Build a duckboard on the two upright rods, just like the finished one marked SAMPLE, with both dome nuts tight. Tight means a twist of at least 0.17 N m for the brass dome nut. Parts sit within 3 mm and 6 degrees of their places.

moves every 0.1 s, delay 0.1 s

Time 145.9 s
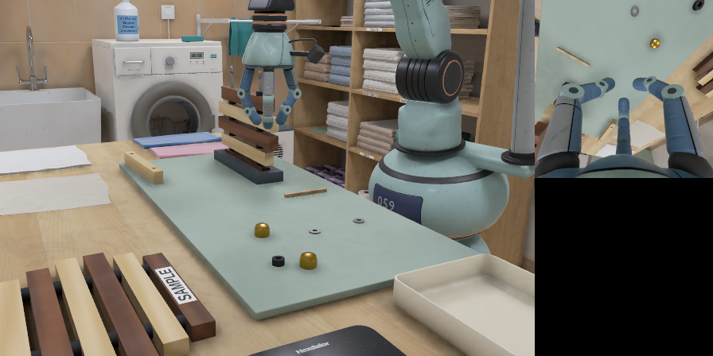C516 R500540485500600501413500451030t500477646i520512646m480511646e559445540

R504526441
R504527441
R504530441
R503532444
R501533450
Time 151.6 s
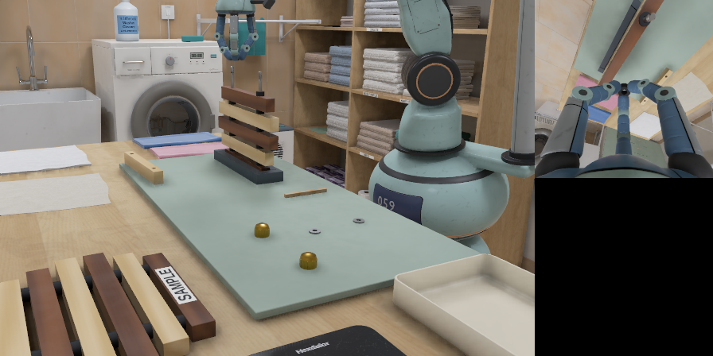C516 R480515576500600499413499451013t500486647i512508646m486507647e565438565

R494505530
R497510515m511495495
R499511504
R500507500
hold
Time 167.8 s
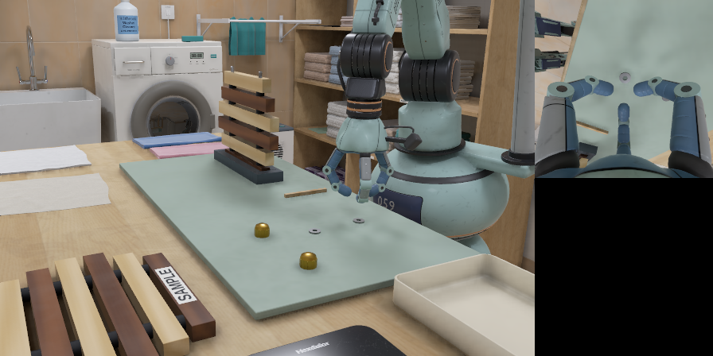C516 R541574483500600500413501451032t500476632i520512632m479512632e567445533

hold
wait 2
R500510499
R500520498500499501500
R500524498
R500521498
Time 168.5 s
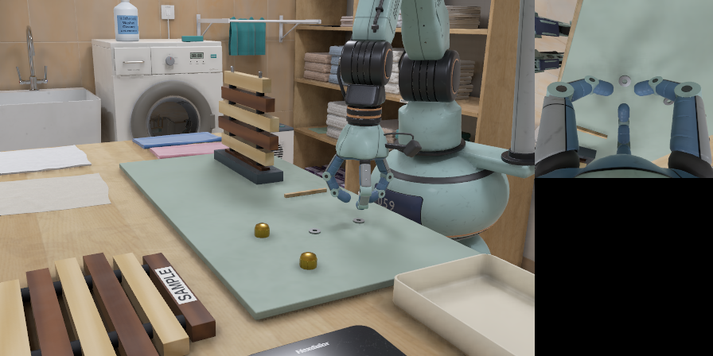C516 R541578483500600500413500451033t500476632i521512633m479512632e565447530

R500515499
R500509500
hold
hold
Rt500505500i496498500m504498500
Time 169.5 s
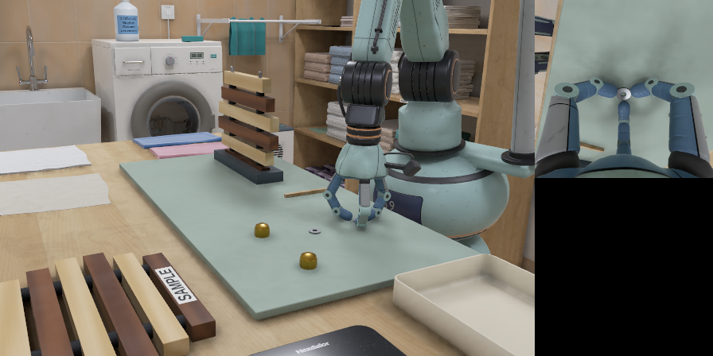C516 R541585482500600500413500451021t500482632i516509632m484510632e563450526

Rt500503500i496497500m504498500
Rt500503500i496497500m504498500
Rt500499500i501500500m501499500
R500500500t500501499i498498498m502498498
R501493500t500502498i496497497m504497497
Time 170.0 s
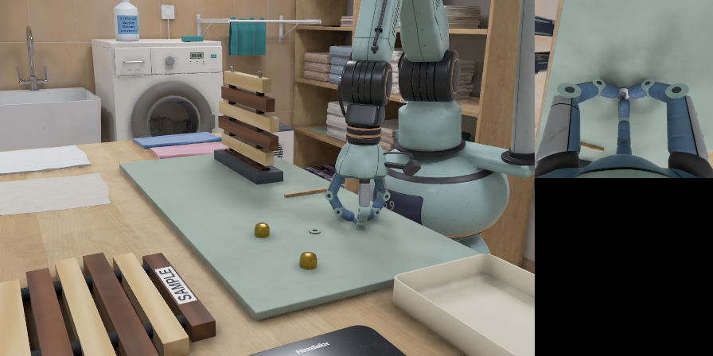C516 R541585482499600500413500451015t500484632i513508633m487508633e563450526

R501483501t500502499i497498498m502499498
R498473504
R494466508
R489459515
R484455523
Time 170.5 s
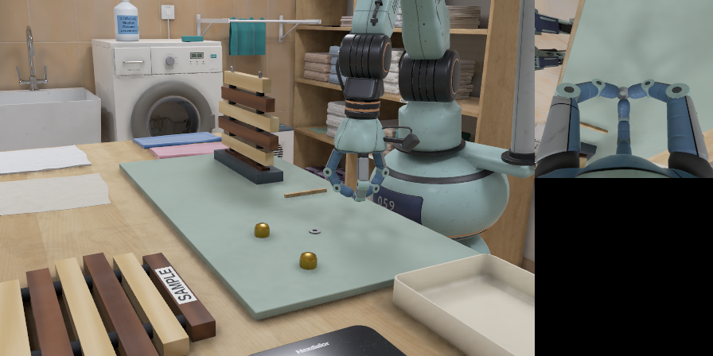C516 R540572485499600500413499451015t500484632i513507632m487507632e567444533

R480454532i496498498m503498499
R477455539t500503498i496498497m504498498
R475459543
R473463544
R470464545
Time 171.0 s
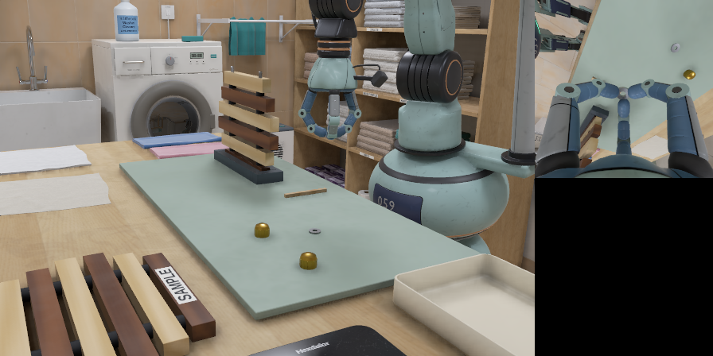C516 R528548504500600499413499451015t500484632i513507632m487507632e576436554

R468464547
R468467548
R467470549
R467472551
R468474551
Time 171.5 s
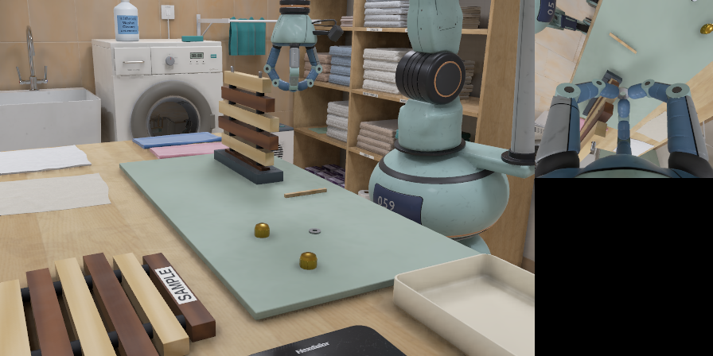C516 R510529530500600499413499451015t500484632i513507632m487507632e584434563

R469476550
R471479546
R477488535
R484499524
R492507512
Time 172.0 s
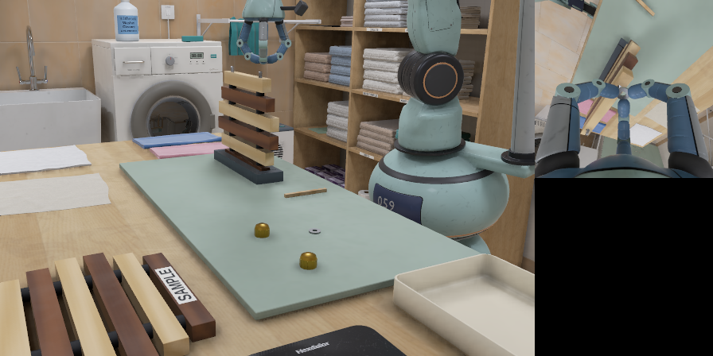C516 R496519552500600499413499451015t500484632i513507632m487507632e581434562

R497509503t500502499i497498498m503498498
R500507500i497499499m503499498
hold
hold
Rt500501499
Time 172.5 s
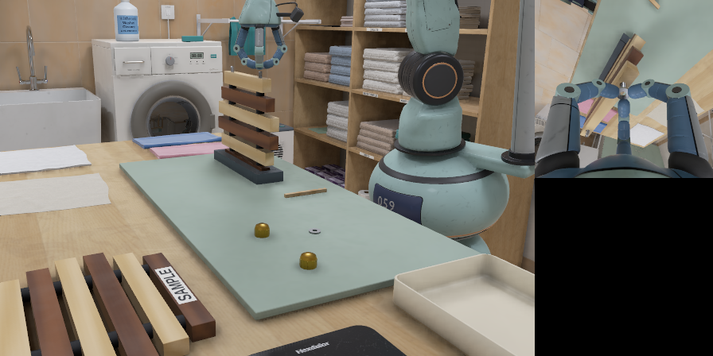C516 R495522554500600500413500451015t500484632i513508632m487508632e578435562

hold
hold
R500501500i497498498
R501503500
R501505499
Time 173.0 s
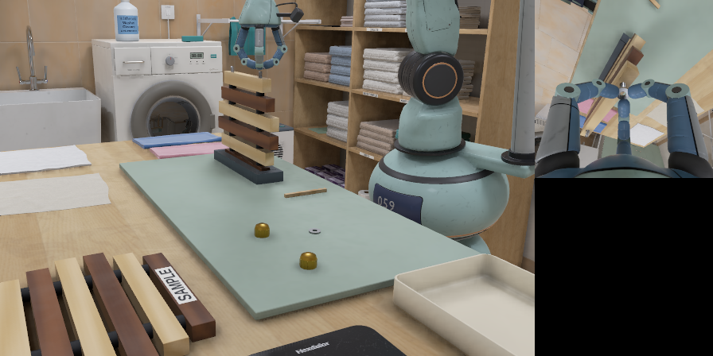C516 R495523554499600500413500451015t500484632i513507633m487508632e578435562

R500505499
R500505500
R500504501
hold
hold
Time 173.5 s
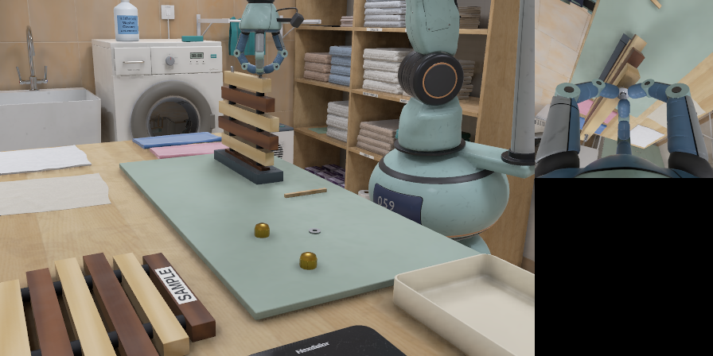C516 R495525554500600500413500451015t500484632i513507633m487508632e578435562

hold
R500504500
R500508500t500501500i498499499m502499499
R500506500i499500500m501500500
Rt500499500i501501500m499501500
Rt500496500i503502500m497502500
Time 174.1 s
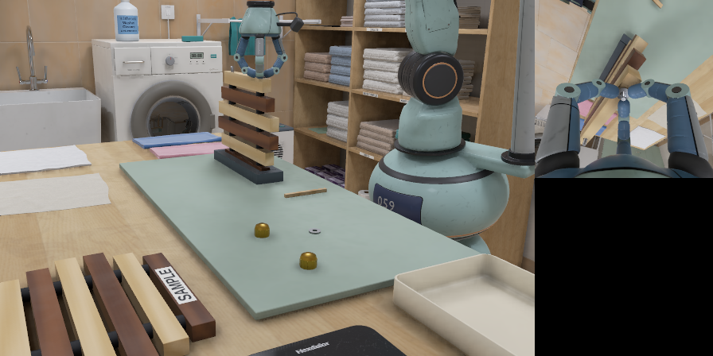C516 R495527554500600500413500451015t500484632i513508633m487508632e577435562

Rt500494500i505503500m495503500
Rt500494500i507504500m493504500
Rt500496500
hold
hold
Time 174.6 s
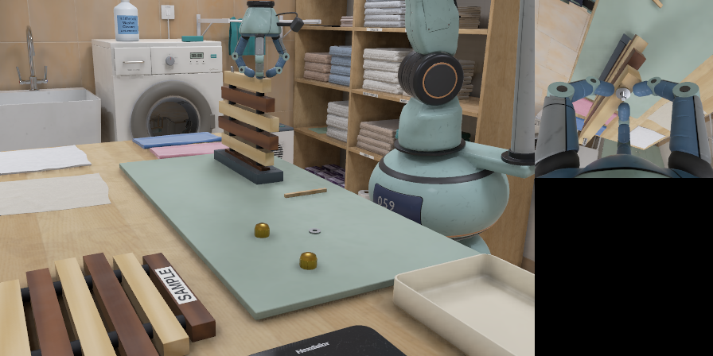C516 R495527554499600500413500451030t500477632i520512633m480512632e577435562

hold
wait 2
R500488499
R502479495
R507486480
R512500463
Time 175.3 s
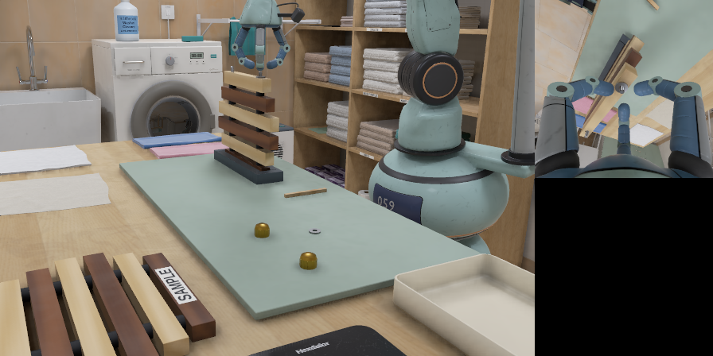C516 R496522553499600500413499451032t500476632i521512633m479512632e579434562

R515512448
R517520441
R518526441
R516529444
R515530445
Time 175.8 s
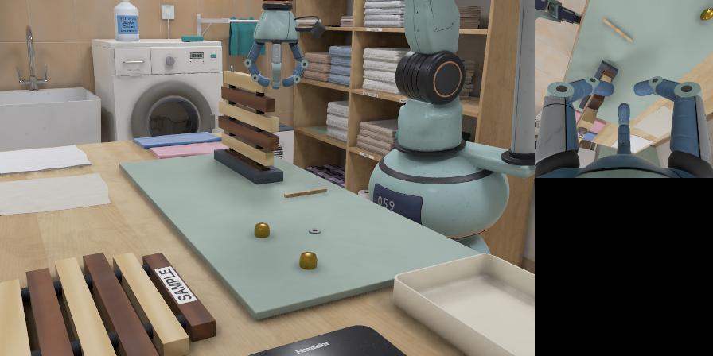C516 R505531524499600501413500451032t500476632i521512633m479512632e578435560

R514530444
R514531443
R516534444
R516537446
R516539446
